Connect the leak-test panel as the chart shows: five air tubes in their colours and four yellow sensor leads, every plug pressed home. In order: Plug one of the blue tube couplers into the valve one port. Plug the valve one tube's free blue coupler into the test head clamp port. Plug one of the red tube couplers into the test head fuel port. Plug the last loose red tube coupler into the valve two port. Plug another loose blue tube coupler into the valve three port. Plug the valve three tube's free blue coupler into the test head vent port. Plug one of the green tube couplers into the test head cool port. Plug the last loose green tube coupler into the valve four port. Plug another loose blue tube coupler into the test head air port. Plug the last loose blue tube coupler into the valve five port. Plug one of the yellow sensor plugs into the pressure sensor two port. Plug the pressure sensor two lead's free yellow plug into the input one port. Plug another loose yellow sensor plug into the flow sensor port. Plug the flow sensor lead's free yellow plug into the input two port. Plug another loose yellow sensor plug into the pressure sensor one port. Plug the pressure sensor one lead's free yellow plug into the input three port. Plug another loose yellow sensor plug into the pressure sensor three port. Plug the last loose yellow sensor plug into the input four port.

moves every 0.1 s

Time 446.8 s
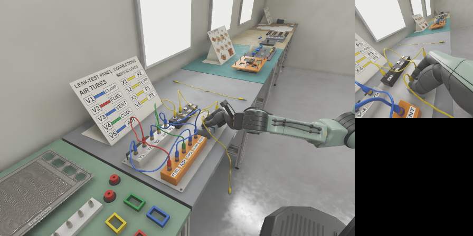C533 R529622425429563531540501592000t518541648i522566650m508554576r487552568e645600380

hold
hold
hold
hold
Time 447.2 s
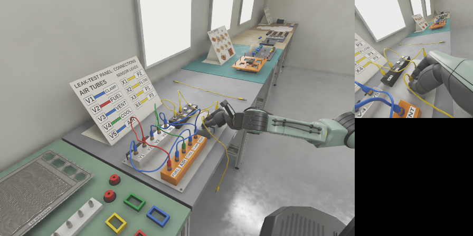C533 R529622425429563531540501592000t518541648i522566650m508554576r487552568e645600380

hold
hold
hold
hold
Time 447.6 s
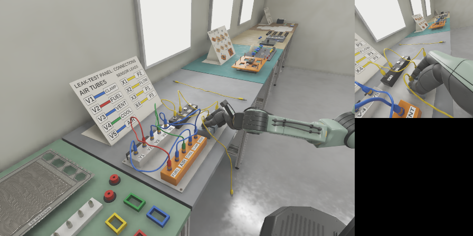C533 R529622425429563531540501592000t518541648i522566650m508554576r487552568e645600380

hold
hold
hold
hold
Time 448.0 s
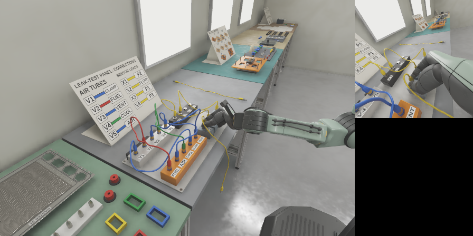C533 R529622425429563531540501592000t518541648i522566650m508554576r487552568e645600380

R501499500
hold
hold
hold
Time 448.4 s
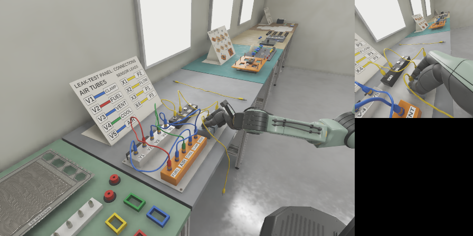C533 R529622425429563531540501592000t518541648i522566650m508554576r487552568e645600380

Ri505472487
Rt504524492i504476490m500500501r500499501
Rt502511497i501491496m500501504r500498505
Rt501498500i499507499m500499510r500497508
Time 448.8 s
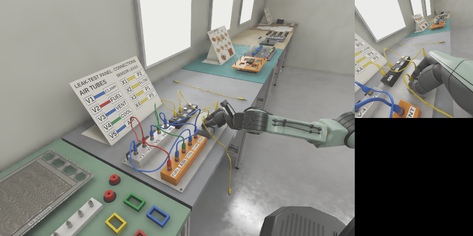C533 R530622425429563531540501592000t518541648i522567650m508554577r487551569e645600380

R500500500t502494501i499511500m499499511r500500508
Rt502493500i499512500r500499507
Rt502494501i499508501m500499504
Rt501496500i500502500m500500502
